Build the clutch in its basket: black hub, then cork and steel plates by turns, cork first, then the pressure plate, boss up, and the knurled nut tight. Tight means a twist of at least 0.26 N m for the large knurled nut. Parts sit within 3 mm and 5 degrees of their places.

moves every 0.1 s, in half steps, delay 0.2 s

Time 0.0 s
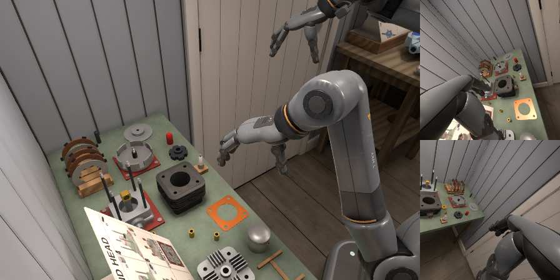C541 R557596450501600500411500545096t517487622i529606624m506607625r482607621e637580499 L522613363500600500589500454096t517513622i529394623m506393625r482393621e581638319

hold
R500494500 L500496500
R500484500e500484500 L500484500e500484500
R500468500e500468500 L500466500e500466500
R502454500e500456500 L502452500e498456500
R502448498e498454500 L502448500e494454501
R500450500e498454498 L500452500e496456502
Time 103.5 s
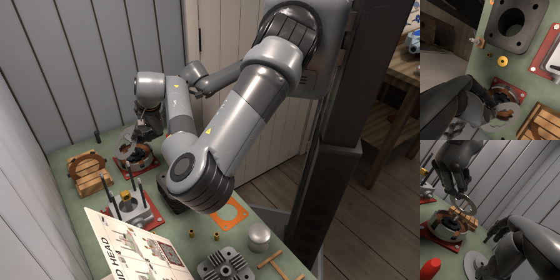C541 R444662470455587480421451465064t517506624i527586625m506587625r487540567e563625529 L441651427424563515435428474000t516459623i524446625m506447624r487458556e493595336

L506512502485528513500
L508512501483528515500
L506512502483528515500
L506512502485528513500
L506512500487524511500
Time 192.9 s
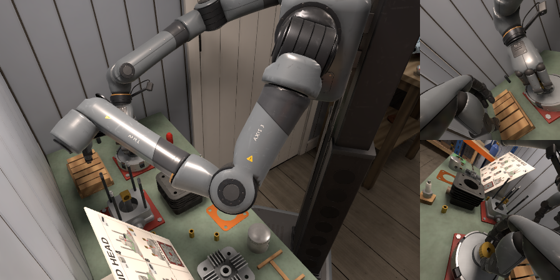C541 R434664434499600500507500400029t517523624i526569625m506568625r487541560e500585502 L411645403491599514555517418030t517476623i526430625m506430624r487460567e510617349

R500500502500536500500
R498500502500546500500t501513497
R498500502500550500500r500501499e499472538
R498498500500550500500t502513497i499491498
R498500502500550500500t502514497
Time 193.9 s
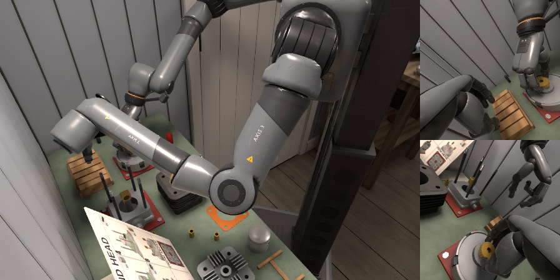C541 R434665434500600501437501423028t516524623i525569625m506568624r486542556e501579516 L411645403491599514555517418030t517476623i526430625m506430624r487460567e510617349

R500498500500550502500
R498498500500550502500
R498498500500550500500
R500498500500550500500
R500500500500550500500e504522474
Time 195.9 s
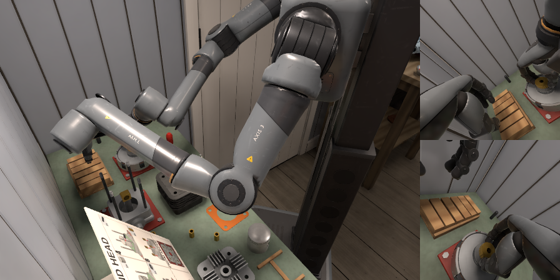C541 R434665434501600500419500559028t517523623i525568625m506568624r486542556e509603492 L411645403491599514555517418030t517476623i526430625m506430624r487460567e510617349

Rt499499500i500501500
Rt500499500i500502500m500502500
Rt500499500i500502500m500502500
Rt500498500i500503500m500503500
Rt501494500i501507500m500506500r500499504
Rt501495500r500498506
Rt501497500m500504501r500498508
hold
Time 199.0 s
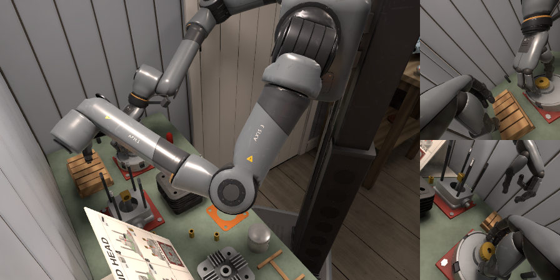C541 R434665434499600501435500424044t517517624i526577625m506577624r487540567e501579516 L411645404491599514555517418030t517476623i526430625m506430624r487460567e510617349

R498498498500450500500
R500498498500446500500
R502498500500442498500
R502498500500444498500
R502500500500456500500
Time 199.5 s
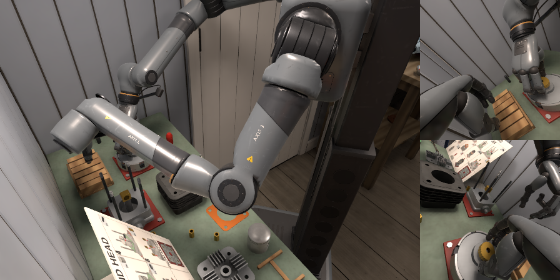C541 R433665434499600501479500402044t517517624i526577625m506577624r487540567e499581508 L411645403491599514555517418030t517476623i526430625m506430624r487460567e510617349

R502502500500472500500
R500500500502486500500
hold
hold
hold
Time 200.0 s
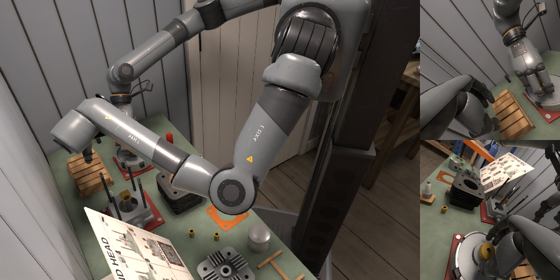C541 R434665434500600500508500400044t517517624i526577625m506577624r487540567e499584501 L411645403491599514555517418030t517476623i526430625m506430624r487460567e510617349

Rt500505500i499494500m500495500
hold
Rt500505500i499494500m500495500
Rt500504500i499494500m500495500
Rt500504500i499494500m500495500
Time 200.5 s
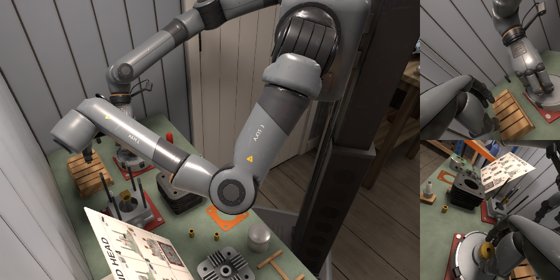C541 R434665434499600501508501400035t517521624i526572625m506572624r487540567e499584501 L411645403491599514555517418030t517476623i526430625m506430624r487460567e510617349

Rt500500499i500498499m500495500
Rt500501500i500497499m500500501
Rt501506499i500495499m500499499r500500499
Rt501512498i499492499m500497498r500500497
Rt501515497i499491498m500494498
Rr500500497
Ri499490497r500500497
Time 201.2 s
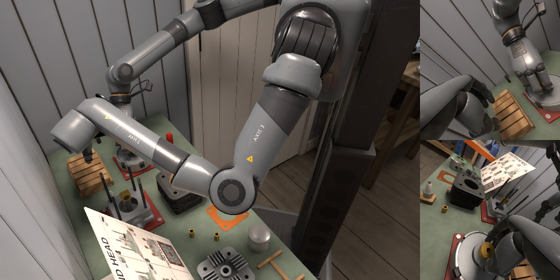C541 R434665434499600501508501400029t517522624i525569625m506568624r487540566e499584501 L411645403491599514555517418030t517476623i526430625m506430624r487460567e510617349

Rm500495498r500500497
Rt502514497i499491498r500500497
hold
R500500500500506500500r500501497
R502500500498516500500t502512498i499492498m500496499
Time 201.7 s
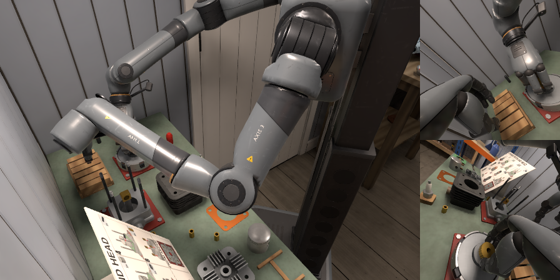C541 R434665434499600501508501400028t516523624i525568625m506567624r487540560e499584501 L411645403491599514555517418030t517476623i526430625m506430624r487460567e510617349

R500500502500526500500t502510498m500497499r500501498
R500500502500538500500i499493498r500501498e501478540
R500500502500548500500
R500500502500552502500r500501499
R500500502500550502500t502512498i499492499m500495499
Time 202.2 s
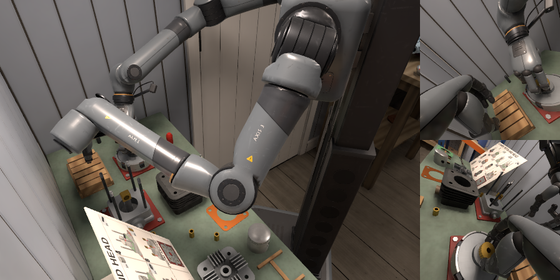C541 R433665434500600501484501401029t516523624i525569625m506568624r487542557e499580509 L411645403491599514555517418030t517476623i526430625m506430624r487460567e510617349

R500500502500550500500t502513497i499491498m500495498e500474520
R500500500498550498500t502514497e510508523
R502500500498550500500i499490498
R502500500498552500500
R502500500500552500500
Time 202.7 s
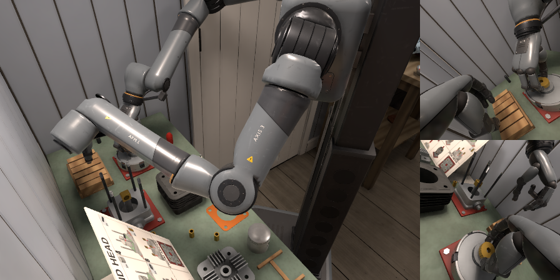C541 R434665434500600501441501419028t516523623i525569625m506568624r486543556e500577516 L411645403491599514555517418030t517476623i526430625m506430624r487460567e510617349

R500500500500552500500
R500500500500552502500
R500500500500550502500
R500500500500550500500e509530481
R500500500500552500500
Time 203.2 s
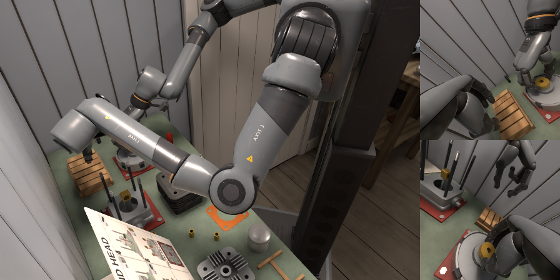C541 R434665434500600501411500455028t516523623i525569625m506568624r486543556e506591516 L411645403491599514555517418030t517476623i526430625m506430624r487460567e510617349

R500498498500552500500
R500498500502552500500
R500500500502550500500
R500500500500550500500e493508460
R500498500500552500500
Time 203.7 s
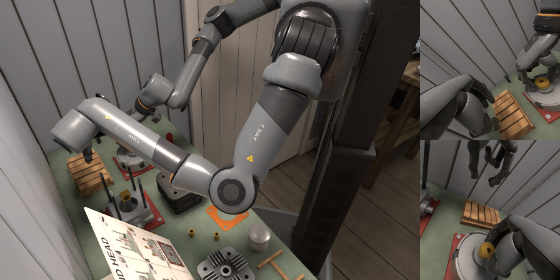C541 R434665435500600500400500501028t516523623i525568625m506568624r486543556e508598508 L411645403491599514555517418030t517476623i526430625m506430624r487460567e510617350

R500498500502552498500e494504450
R500498498502550498500
R500498498502546500500
R500498500500536500500
R500498500500524500500
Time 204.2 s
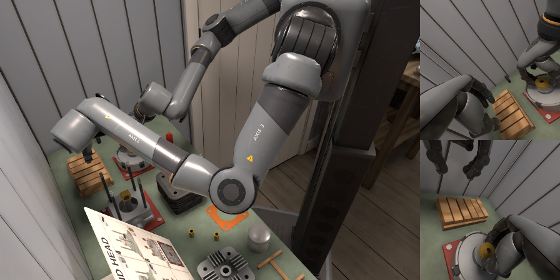C541 R434665435501600500409501542028t516523624i525568625m506568624r486543556e506599499 L411645403491599514555517418030t517476623i526430625m506430624r487460567e510617349

hold
hold
Rt503510498i499494498m500497499
Rt501504500i500498500m500499500
Rt500499500i500501500m500501500
Rt500499500i500501500m500501500
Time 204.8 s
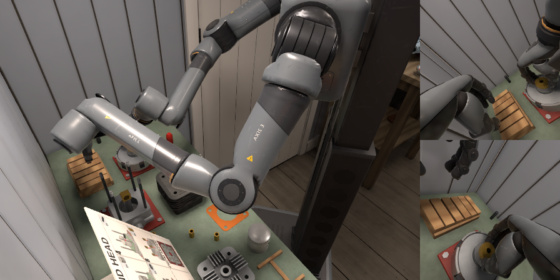C541 R434665435500600500419500558029t516523624i525568625m506568624r486543556e507600493 L411645403491599514555517418030t517476623i526430625m506430624r487460567e510617349

Rt500499500i500502500m500502500
Rt500498500i500502500m500503500
Rt500495500i501506500m500505500r500500501
Rt501494500i501508500m500506500r500499505
Rt501497500i501506499m500505500
Ri500502499r500499505
Rr500499505
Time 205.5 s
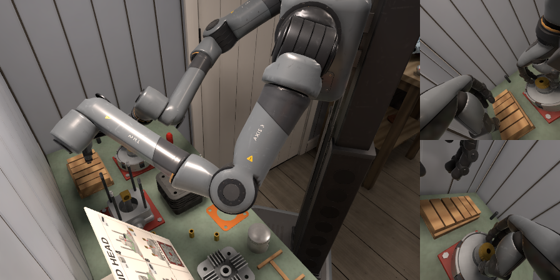C541 R434664434500600500419500558044t516516624i526577625m506576624r487542560e507600493 L411645403491599514555517418030t517476623i526430625m506430624r487460567e510617349

Rr500499505
hold
R500500500
hold
hold
R500500500500488500500
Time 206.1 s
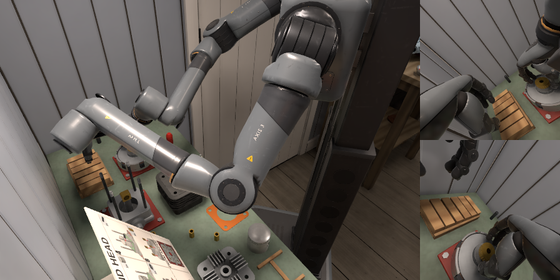C541 R434664434500600500419500558044t516516624i526577625m506577624r487541566e507600493 L411645403491599514555517418030t517476623i526430625m506430624r487460567e510617349

R500500500500474500500
R500500502500458500500e496488546
R500500500500446500500
R500500500500440500500
R502500500500440500500
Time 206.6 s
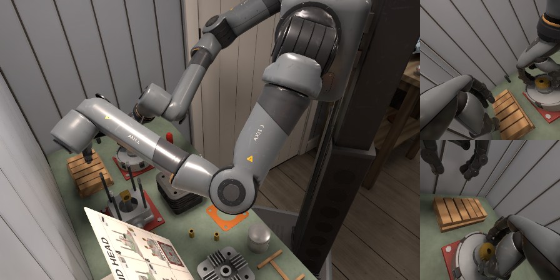C541 R434664434500600501405500532044t516516624i526577625m506577624r487541566e506598501 L411645403491599514555517418030t517476623i526430625m506430624r487460567e510617349

R502500500498440498500e498476550
R500500500498440498500
R500500502500440500500
R500500502500440500500
R500498502498440500500e488458525
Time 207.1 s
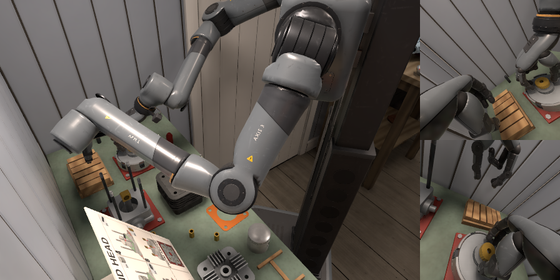C541 R434665434500600501403500476044t516516624i526577625m506577624r487541566e506593513 L411645403491599514555517418030t517476623i526430625m506430624r487460567e510617349

R500500500498440500500
R500500500500438498500
R500500500500440498500
R498498500498446498500
R498498502500452500500e478448476
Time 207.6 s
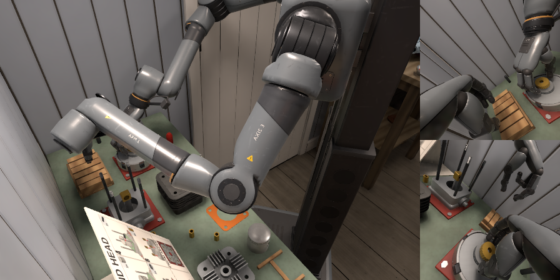C541 R434665434500600501431501428044t516516624i526577625m506577624r487541566e501579516 L411645403491599514555517418030t517476623i526430625m506430624r487460567e510617349

R496496502500454500500e488482479
R500498500500454500500
R502498498500452500500
R502500500502446500500
R502500500502442498500
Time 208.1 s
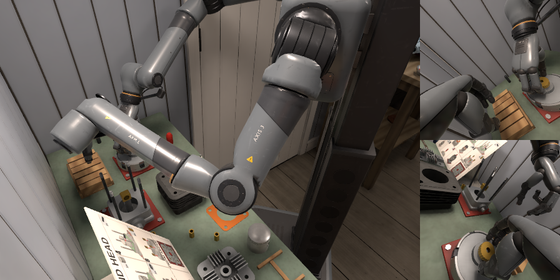C541 R433665434499600500469500405044t516516624i526577625m506577624r487541566e499577511 L411645403491599514555517418030t517476623i526430625m506430624r487460567e510618349

R502500500500450498500
R500500500500464500500
R500500500500480500500
hold
R500500502
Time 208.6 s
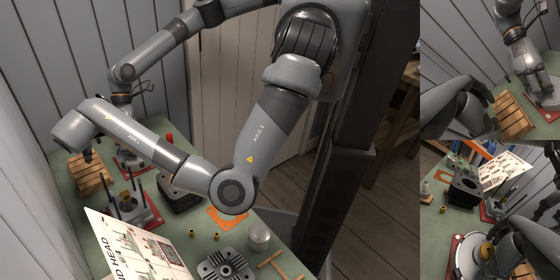C541 R434665434499600500507500400044t516516624i526577625m506577624r487541566e499584502 L411645403491599514555517418030t517476623i526430625m506430624r487460567e510618349

hold
Rt501503500i500498500m500498500
Rt501506500i500495500m500495500
hold
Rt500505500i500495500m500495500
Rt500504500i500495500m500495500
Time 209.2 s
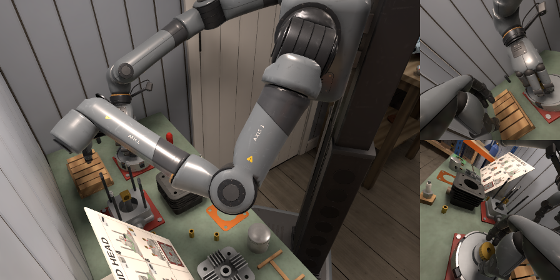C541 R434665434500600500507500400038t517520624i526574625m506574624r487541566e499584501 L411645403491599514555517418030t517476623i526430625m506430624r487460567e510618349

Rt500504500m500495500
Rt500499500i500501500m500495500
Rt500503499i500499500m500499500
Rt500508498i500496499m500498499r500500499
Rt501512497i500494499m500497498r500500497
Rt501509498i500496499
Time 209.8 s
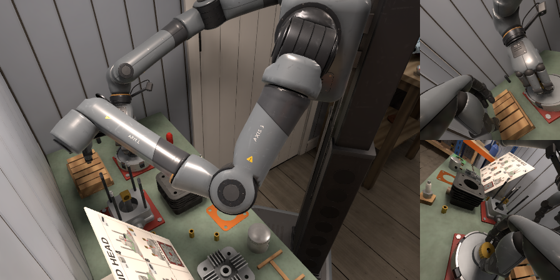C541 R434665434499600500507500400030t517522624i526571625m506568625r487541566e499584501 L411645403491599514555517418030t517476623i526430625m506430624r487460567e510618349

Rt501509498i500495499r500500497
Rm500496499r500500497
Rt501509498
Rt501510498r500500497
hold
R500498500500508500500r500501497
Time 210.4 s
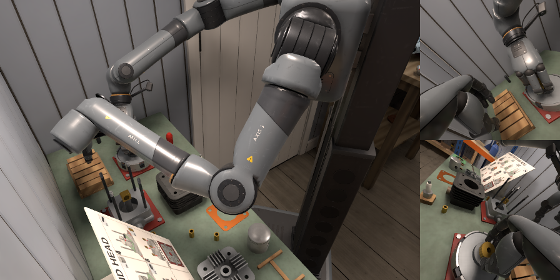C541 R434665434500600500507500400029t517524623i526570625m506568624r487541561e499584501 L411645403491599514555517418030t517476623i526430625m506430624r487460567e510618349

R500498500500520500500m500495499
R500500500500534500500t501511498r500501498e501480536
R500500500500546502500i500494499r500501498
R500500500500550502500
R500500500500550500500t501512498m500495498r500501499
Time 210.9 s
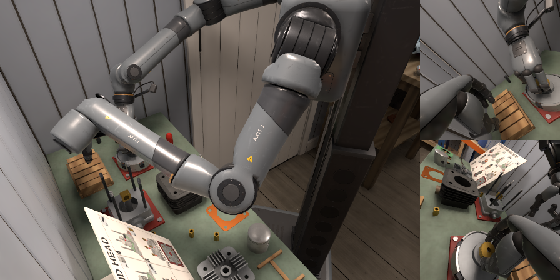C541 R434665434499600501484501401028t517524623i526570624m506568624r487542557e499580508 L411644403491599514555517418030t517476623i526430625m506430624r487460567e510617349

R498500502500550500500t502513497
R500500502500548500500e497474512
R500500500498546498500
R502500498498548498500
R502500500500550500500
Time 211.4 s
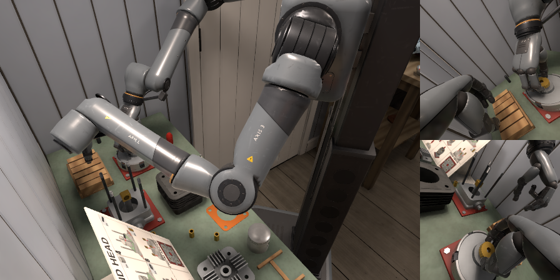C541 R434665434500600501443501418028t517524623i526570625m506568624r486543556e499573513 L411645403491599514555517418030t517476623i526430625m506430624r487460567e510617349

R500500500500552502500
R500500498500552502500
R500498498500552500500
R498498500498552500500
R498500500500550500500
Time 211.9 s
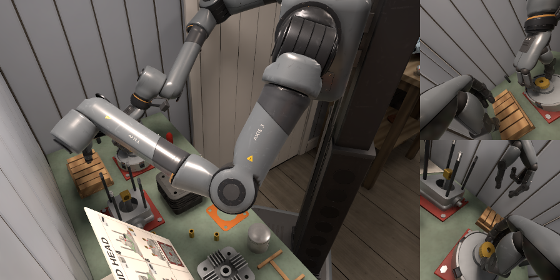C541 R434665434500600501414501449028t517524623i526570625m506568624r486543556e503585517 L411645403491599514555517418030t517476623i526430625m506430624r487460567e510617350

R500498498500550500500
R500498498500550502500e500522472
R498500500502550500500
R498498500502550500500
R498498500500552500500e495508458
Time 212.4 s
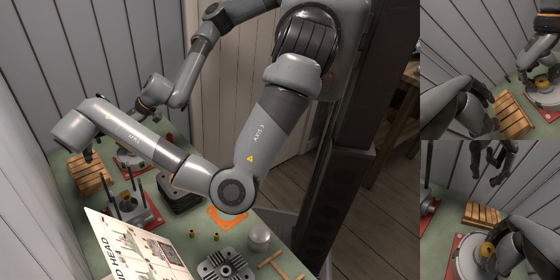C541 R434665435500600500400500499028t517524623i526570625m506568624r486543556e506595510 L411645404491599514555517418030t517476623i526430625m506430624r487460567e510618349

R498500500500552500500
R498500500502550500500
R500498500502550500500e498508448
R498498500502544500500
R498500500500532498500
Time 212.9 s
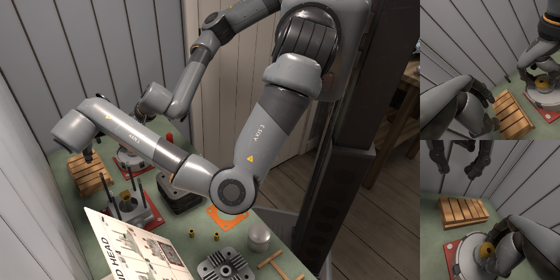C541 R434665434500600500408500540028t517524623i526569625m506568624r486543556e506598501 L411645403491599514555517418030t517476623i526430625m506430624r487460567e510617349

R500500500500518500500
hold
hold
R498498500500500498500
hold
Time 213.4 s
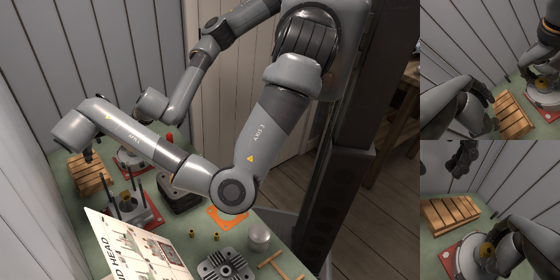C541 R434665434500600500419500558028t516524623i526569625m506568624r486543556e506599494 L411645403491599514555517418030t517476623i526430625m506430624r487460567e510617349

Rt503512498
Rt501505499i500498499m500498499
Rt500499500i500501500m500501500
hold
R500500500t500499500i500502500m500502500
Rt500499500i500503500m500503500
Rt500497500i500504500m500504500
Rt501494500i501505500m500507500r500498504
Rt501496500r500499505
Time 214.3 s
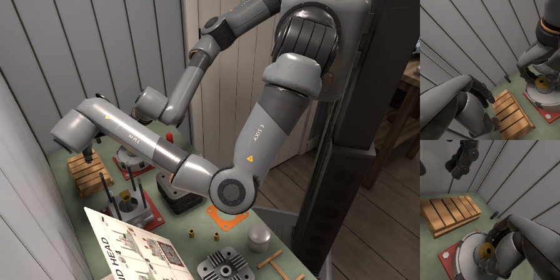C541 R434665434501600500419501558033t516521624i526572624m506570624r486543556e506599493 L411645403491599514555517418030t517476623i526430625m506430624r487460567e510617349

Rr500499505
Ri500501500r500499506
Rr500499505
Rr500499504
hold
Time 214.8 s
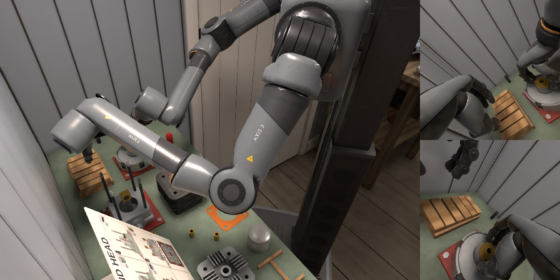C541 R434665434501600500419501558044t517516623i526577624m506577624r487541563e506599493 L411645403491599514555517418030t517476623i526430625m506430624r487460567e510617349

Rr500500501
hold
R500500500500492500500
R500500500500478500500
R500500500500462500500
R500498502500450500500e496484552
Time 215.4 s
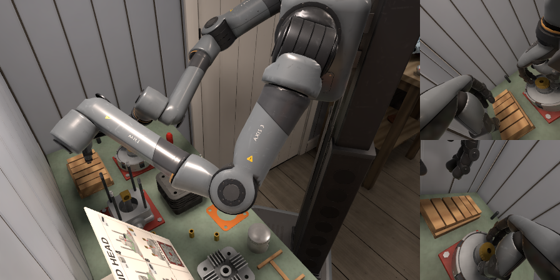C541 R434665434501600500416501554044t517516623i526577624m506577624r487540566e506598495 L411645403491599514555517418030t517476623i526430625m506430624r487460567e510617349

R500498502500442500500
R500500500500440500500
R502500500498440500500e500478550
R500498500498440500500
R500498500500440500500
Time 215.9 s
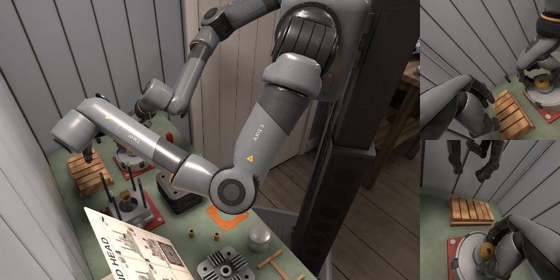C541 R434665434501600501400500508044t517516623i526577624m506577624r487540566e505594509 L411645403491599514555517418030t517476623i526430625m506430624r487460567e510617349

R502500500500440500500e495468533
R500500500498440500500
R500500502498440498500
R500500502500440498500
R498498500500440498500e473434488
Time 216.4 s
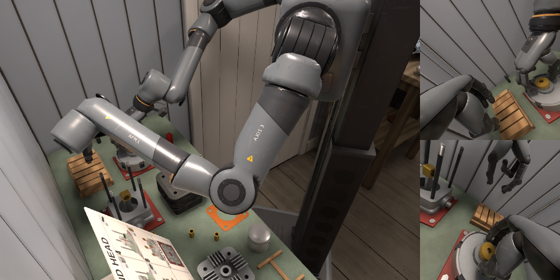C541 R434665434500600501412500453044t517516623i526577624m506577624r487540566e503585517 L411645403491599514555517418030t517476623i526430625m506430624r487460567e510617349

R498498500498444498500
R498498500498452500500e476444472
R498498502500458500500e484468473
R500498500502458500500
R502498498500454500500e508544493
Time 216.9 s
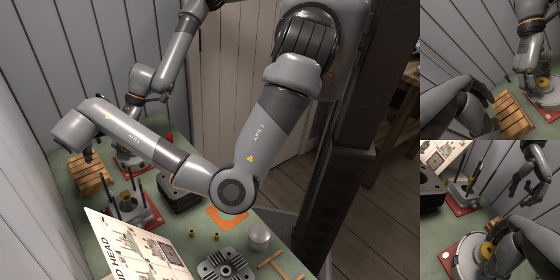C541 R434665434500600501446500416044t517516623i526577624m506577624r487540566e498571512 L411645403491599514555517418030t517476623i526430625m506430624r487460567e510617349

R502502500500450500500
R500502504500446500500
R500500500500446500500
R502500498500454500500
R502500498502468500500
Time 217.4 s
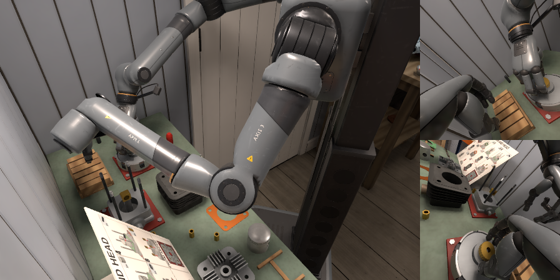C541 R433665434499600500483500401044t517516623i526577624m506577624r487540566e499580509 L411645404491599514555517418030t517476623i526430625m506430624r487460567e510617349

R500498500502486500500
hold
hold
hold
Rt500505500i500496500m500496500
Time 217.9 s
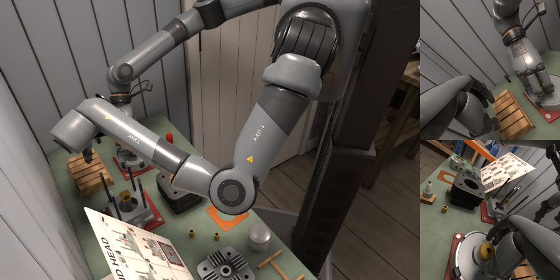C541 R434665434499600500508500400044t517516623i526577624m506577624r487540566e499583501 L411645403491599514555517418030t517476623i526430625m506430624r487460567e510617349

Ri500495500
Rt500505500m500496500
Rt500504500i500496500m500496500
Rt500504500i500496500m500496500
Rt500504500i500496500m500496500
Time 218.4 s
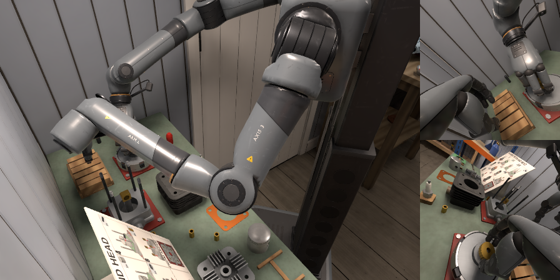C541 R434665434499600501507501400035t517521624i526572624m506573624r487540566e499583501 L411645403491599514555517418030t517476623i526430625m506430624r487460567e510617349

Rt500499500i500501500m500496500
Ri500501500m500496500
Rt500502500i500499500m500501500
Rt500508499i500496499m500499499r500500499
Rm500498499r500500497
Rt500508498i500496499m500496499
Rt501508498i500495499r500500497
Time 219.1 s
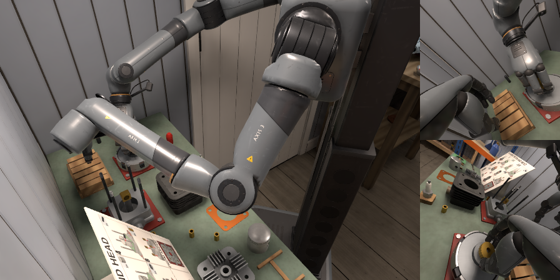C541 R433665434499600501507501400029t517523624i526570625m506569624r487540566e499583501 L411645403491599514555517418030t517476623i526430625m506430624r487460567e510617349

Rt501509498m500496499r500500497
Ri500494499
Rr500500497
Rt501510498r500500497
R502500500500504500500m500496499
R502500500500512500500r500501498
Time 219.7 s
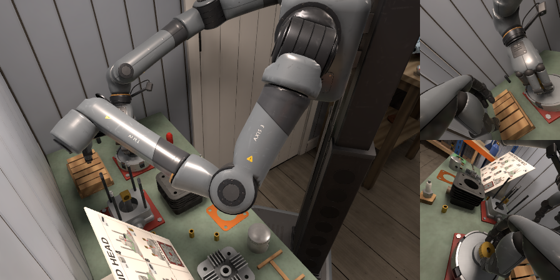C541 R434665434499600500507501400028t517524623i526570624m506568624r487540561e499583501 L411645403491599514555517418030t517476623i526430625m506430624r487460567e510617349

R500500500500524500500t501511498r500501498
R500500500500538500500e501480538
R500500500500548500500r500501499
R500500500500552500500t502512498i500494499m500495499
R498500500500550500500t502513497m500495498r500501499
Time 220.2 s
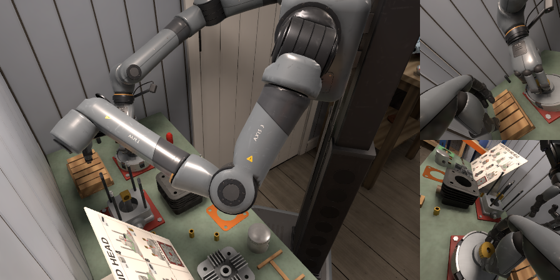C541 R434665434499600501485501401028t516524623i526569624m506568624r487541557e499579509 L411645404491599514555517418030t517476623i526430625m506430624r487460567e510617349

R498500502500548500500
R500500502498546500500e504488520
R502500500498548500500
R502500498498550500500
R500502498500552500500
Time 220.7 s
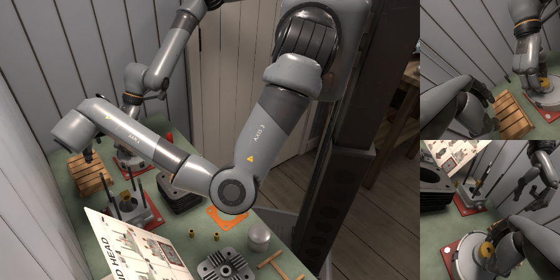C541 R434665434500600501444501417028t516524623i526570625m506568624r486543556e499575515 L411645403491599514555517418030t517476623i526430625m506430624r487460567e510617349

R500500498500552500500
R500500500500552502500
R500500500500552502500
R500500500500552500500
R498500500500552500500e506528477
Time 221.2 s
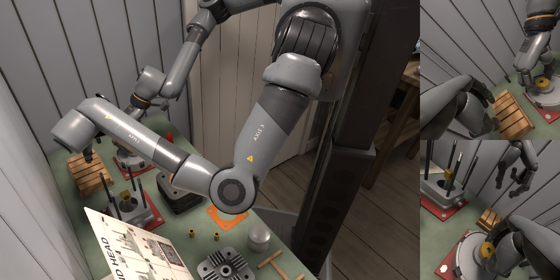C541 R434665434500600501414500448028t516524623i526570625m506568624r486543556e504586517 L411645403491599514555517418030t517476623i526430625m506430624r487460567e510617349

R498500498500552500500
R498500500500552500500
R498500500502550500500t504513498
R498500500502552498500e497512460
R498500500500552498500e491502457
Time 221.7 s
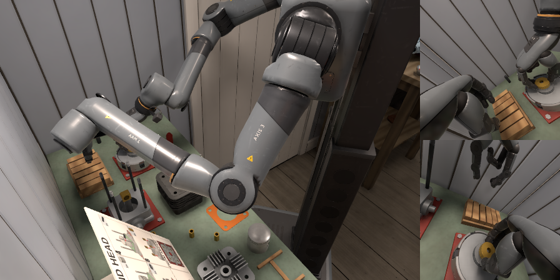C541 R434665434500600500400500498028t516524623i526569625m506568624r486543556e507596509 L411645403491599514555517418030t517476623i526430625m506430624r487460567e510617349

R500500500502552500500
R500500498502552500500
R498500498502548500500
R500500500500540500500
R500500500500530498500
